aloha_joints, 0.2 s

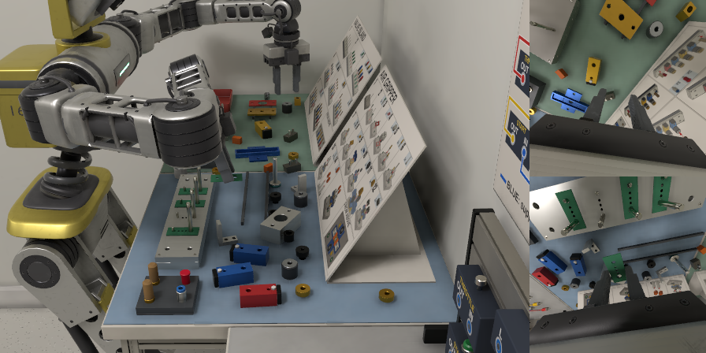R joints 96 35 -91 138 -101 91 -80, 321 -90 126, 28 1 -96, -6 100 0, 27. L joints 86 73 -80 98 -91 96 -42, 428 402 123, 0 0 -100, 92 40 0, 41. Torso joints 405. Base. Camera 461 -1168 676, -6 89 -46, 100 5 -3
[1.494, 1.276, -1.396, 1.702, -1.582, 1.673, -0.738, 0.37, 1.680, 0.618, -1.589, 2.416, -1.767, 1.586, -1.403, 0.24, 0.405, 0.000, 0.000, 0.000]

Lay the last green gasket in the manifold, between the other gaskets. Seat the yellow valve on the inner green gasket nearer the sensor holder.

[1.494, 1.276, -1.396, 1.702, -1.582, 1.673, -0.738, 0.37, 1.680, 0.617, -1.589, 2.417, -1.768, 1.586, -1.402, 0.13, 0.405, -0.037, 0.000, -0.017]
